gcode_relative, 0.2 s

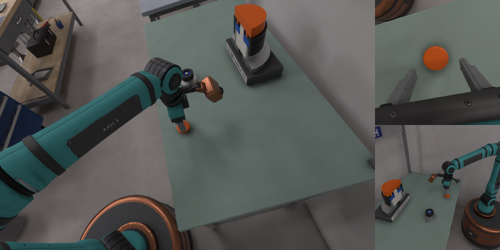R 541 286 64, 0 0 -100, 18 98 0, 76. Base. Camera 530 -109 635, 4 53 -84, 91 -36 -19

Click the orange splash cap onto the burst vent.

G91 G1 X-0.1 Y-1.3 Z-6.1 A-0.1 B-0.1 C0.7 S76.4
